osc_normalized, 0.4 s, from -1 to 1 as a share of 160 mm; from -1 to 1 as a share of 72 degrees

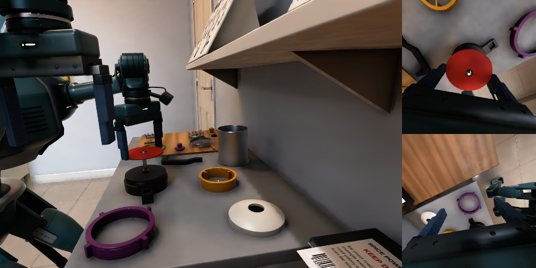R 331 -394 219, 0 0 -100, -98 21 0, 110. L 398 -112 106, 0 0 -100, -71 -71 0, 102. Base. Camera 466 -706 286, 14 96 -25, 99 -16 -4

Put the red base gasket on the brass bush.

[0.000, 0.000, 0.000, 0.000, 0.000, 0.000, -1.00, 0.001, -0.001, -0.063, 0.000, 0.000, 0.000, -0.68, 0.000, 0.000, 0.000]
